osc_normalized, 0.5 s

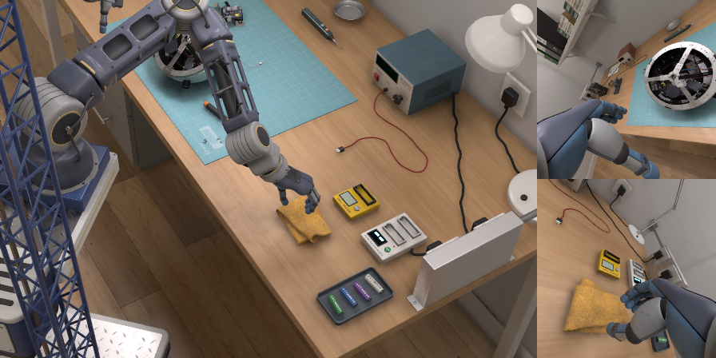R 315 -626 835, 0 0 -100, 17 -99 0, 35, tips 12 16 104, 18 64 105, 3 64 106, -11 65 103. L 631 -94 993, 0 0 -100, -100 0 0, 81, tips 13 10 103, 18 -89 104, 3 -89 105, -11 -90 102. Camera -909 -827 2313, 65 14 -75, 24 -97 2

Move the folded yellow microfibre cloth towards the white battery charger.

[-0.091, -0.105, -0.086, -0.007, 0.004, 0.542, 0.12, 0.000, 0.000, 0.000, 0.000, 0.000, 0.000, 0.000, 0.000, 0.000, 0.000, 0.000, 0.000, 0.000, -0.001, 0.000, 0.000, 0.000, 0.000, -1.00, 0.000, 0.000, 0.000, 0.000, 0.000, 0.000, 0.000, 0.000, 0.000, 0.000, 0.000, 0.000]
